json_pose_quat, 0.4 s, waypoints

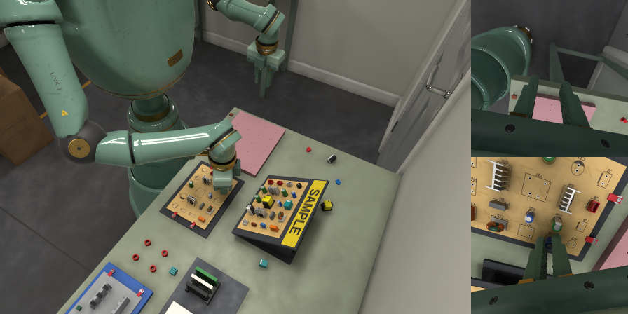R 387 -152 836, 1 0 -100, -52 85 0, 9. L 301 240 907, 0 0 -100, 100 0 0, 30. Base. Camera 650 -555 1585, -30 54 -79, 86 51 1
{"right": {"position": [0.387, -0.152, 0.836], "rotation": [0.005, -0.272, 0.962, 0.001], "gripper": 0.009}, "left": {"position": [0.301, 0.240, 0.907], "rotation": [0.001, 0.708, 0.706, 0.000], "gripper": 0.030}, "base": [0.000, 0.000, 0.000]}

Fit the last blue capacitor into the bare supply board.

{"right": {"position": [0.387, -0.152, 0.834], "gripper": 0.007}, "left": {"rotation": [0.001, 0.706, 0.708, 0.000]}}
